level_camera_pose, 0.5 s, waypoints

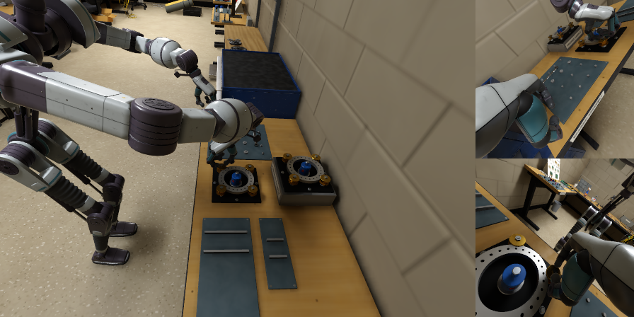R -13 704 738, 1 100 -1, -96 0 -28, 6, tips 24 39 133, 26 77 136, 9 54 93. L -116 650 1124, 0 100 0, -93 0 37, 9, tips 24 -37 133, 27 -79 135, 8 -54 93. Base. Camera 1554, 6 66 75, 100 -8 0
R497676435501600499404500472006t500500500i500500500m500500500 L471662531500600500407500537009t500500500i500500500m500500500 B500500500

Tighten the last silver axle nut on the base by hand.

R497676434501600499404500472000t501506500i501494500 Lt500501500
